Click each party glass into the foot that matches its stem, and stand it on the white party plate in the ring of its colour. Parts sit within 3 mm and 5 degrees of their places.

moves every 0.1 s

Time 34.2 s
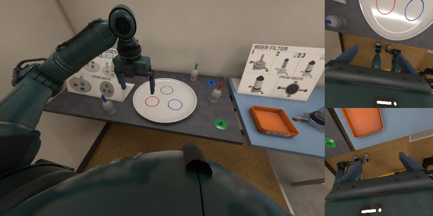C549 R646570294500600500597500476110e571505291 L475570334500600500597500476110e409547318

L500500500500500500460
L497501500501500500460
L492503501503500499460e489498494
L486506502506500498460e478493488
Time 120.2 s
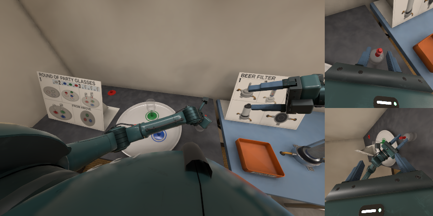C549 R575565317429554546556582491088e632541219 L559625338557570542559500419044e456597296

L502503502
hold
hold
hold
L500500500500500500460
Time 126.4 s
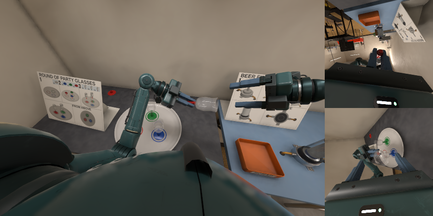C549 R561565321429554546556582491088e632544227 L533584329591533477534468588012e461604282

R481500505 L491498502486493496500e488506494
R480500505 L490498502486493496500e491505493
R480500505 L490497502486493496500
R481501504 L491498502486493496500
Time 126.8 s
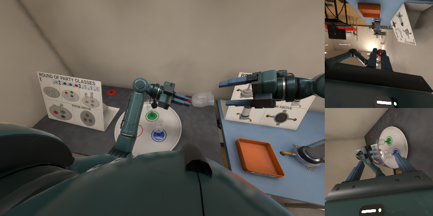C549 R552565323429554546556582491088e631545234 L529583330595524481523485596012e458606278

R483501504 L492498502488494497500
R486500503 L493499502490495498500
R489499502 L495499501492496498500
R492499501 L497499501494498498500
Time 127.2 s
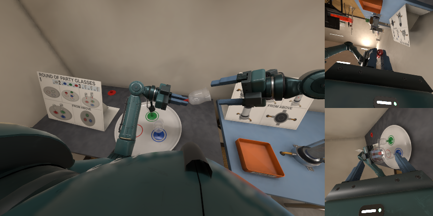C549 R547565324429554546556582491088e630547238 L526583331597518484516498599012e458608275

R496500501 L498499501497499499500
R499500501 L499500501
hold
hold
R498501501500500500491
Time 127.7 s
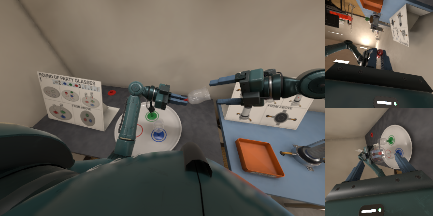C549 R546565325429554546556582491088e629547240 L526583331597517485516500599012e459608274

R495503502
R492505504
R490507506e498500509
R488509508
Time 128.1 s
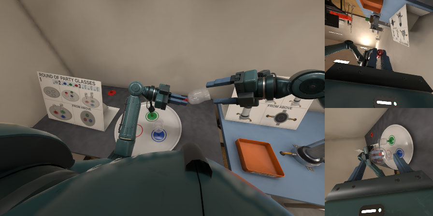C549 R543567326429554546556582491079e629547242 L526583331597517485516500599012e458608274

R486510509
R485512509
R485512510
R487511508
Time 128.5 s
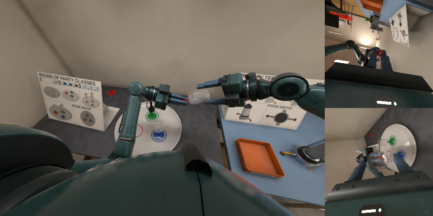C549 R537572330429554546556582491079e626550249 L526583331597517485516500599012e458608274

R489509506
R492507504
R494505504
hold
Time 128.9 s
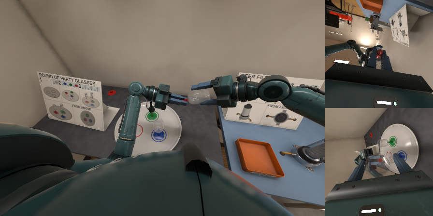C549 R533575332429554546556582491079e624552253 L526583331597517485516500599012e458608274

R499500501501500500500
hold
R500500499500500500460
R500500500500500500460
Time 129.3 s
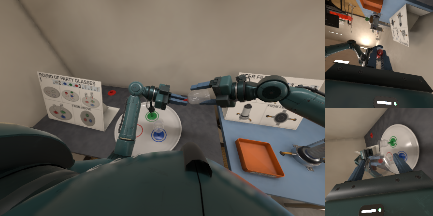C549 R533575333429553546556582491074e624552253 L526583331597517485516500599012e458608274

R500500500500500500460
R500500500500500500460
R500500500500500500460
R500500500500500500490
R500500500500500500490
R500500500500500500490
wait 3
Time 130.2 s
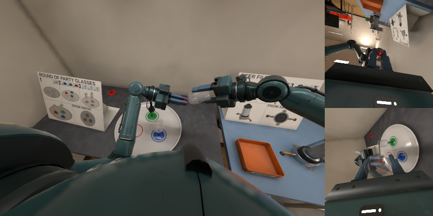C549 R533575333429553546556582491055e624552253 L526583331597517485516500599012e458608274

hold
L500500500500500500531
hold
hold
hold
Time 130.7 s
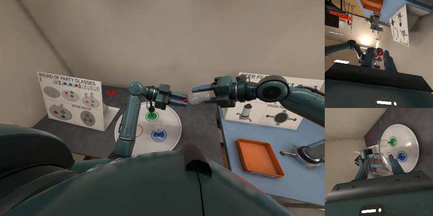C549 R533575333429554546556582491054e624552253 L526583331597517485516500599033e458608274

hold
hold
hold
hold
L498500500
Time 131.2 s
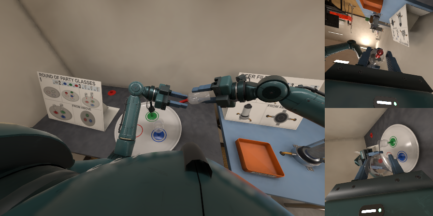C549 R533575333429553546556582491054e624552253 L526583331597517485516500599043e458608274

L494499501
L488499502
L483498503
L480496503
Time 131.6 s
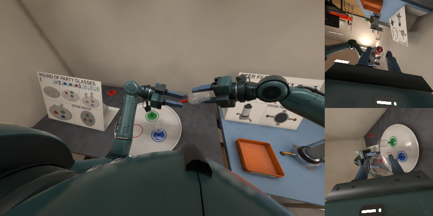C549 R533575333429553546556582491054e624552253 L521582332597517485516500599043e456608275

L477495503
R502500501500501499500 L477494502500497500500
R506500503499501497500 L479493502500492500500
R511501504498501495500 L481492501500488500500
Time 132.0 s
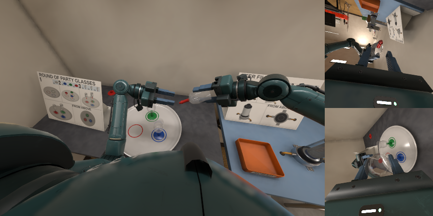C549 R535575333431556546559580490054e624551253 L511579333598518492508500600043e452609275

R516501507498502493500 L483490501500486500500
R521501509497503490500 L484489500500485500500
R526501511496503487500 L485487497500484500500
R528501512496503486500 L486488496500485500500e496506481
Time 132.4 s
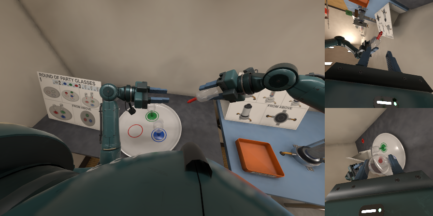C549 R544576337443568546570570484054e624548254 L504574333597518514486500599043e450611267

R529501513496504486500 L489489495500488499500e496504484
R530501513496504486500 L492492496500491500500
R530501513496504486500 L495493496500493500500
R530501513496503485500 L498496497500496500500
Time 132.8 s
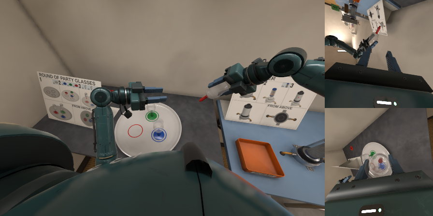C549 R555576342458579544580556477054e623543258 L501571331595518526474500597043e449612262

R529501513496503485500e495486511 L499498499500498500500
R530501513496504486500
R531500513496504486500
R531500512496504486500
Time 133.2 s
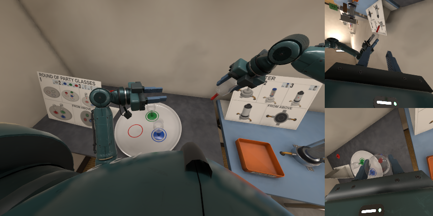C549 R570576348480589540589534469054e621538262 L501571331594518528472500596043e450612261

R530500512496504486500
R530500512496504486500
R530500512496503485500
R528500511496503486500
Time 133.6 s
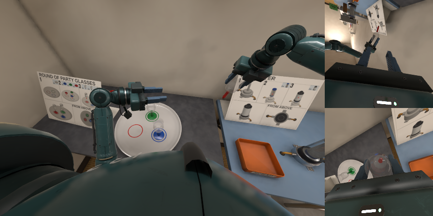C549 R582576353500594535592513463054e618535267 L501571331595518527472500596043e450612261

R524499509497503489500
R519499507498503491500
R514499505499502493500
R509500503499501496500
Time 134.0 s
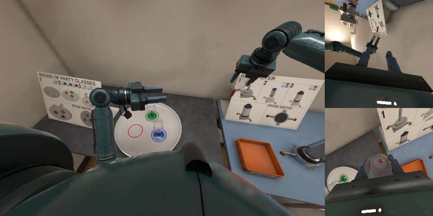C549 R590576355513594532592501460054e615533270 L501571331595518527472500596043e450612261

hold
hold
hold
Le496501500
Re500496500 Le488501501
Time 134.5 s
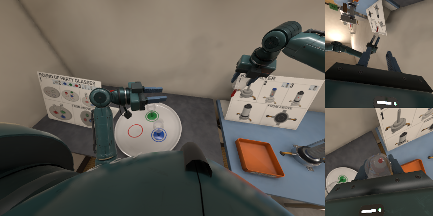C549 R590576355513594531591501460054e615533270 L501571331595518527472500596043e449613261

Le486501500
hold
hold
hold
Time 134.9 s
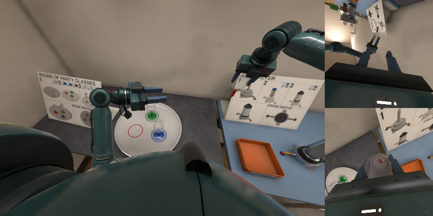C549 R590576355513594531591501460054e615532270 L501571331595518527472500596043e446613261

B500500503
B500500513
B500500525
B500500528
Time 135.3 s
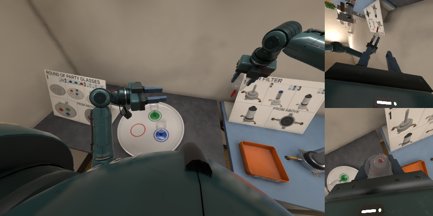C549 R590576355513594531592501460054e616532269 L501571331595518527472500596043e446613262

R499500501500500499500 B500500518
hold
B500500501
R501500499 L501500500 B500500502
